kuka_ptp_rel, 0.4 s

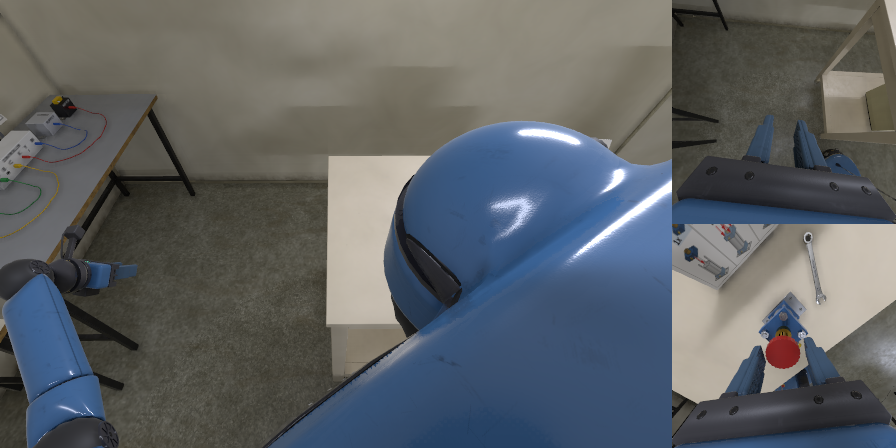R joints 95 42 67 0 -109 167, 34 -797 225, 0 0 -100, -99 -15 0, 55. L joints -10 40 60 26 -77 132, 722 9 207, 31 -48 -82, -84 -54 0, 30. Torso joints 842. Base. Head -48 52. Camera 80 -56 876, 41 -46 -79, -74 -67 0

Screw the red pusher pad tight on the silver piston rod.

R: PTP_REL {A1 0.09, A2 0.23, A3 -0.41, A4 0.03, A5 0.04, A6 -35.73}
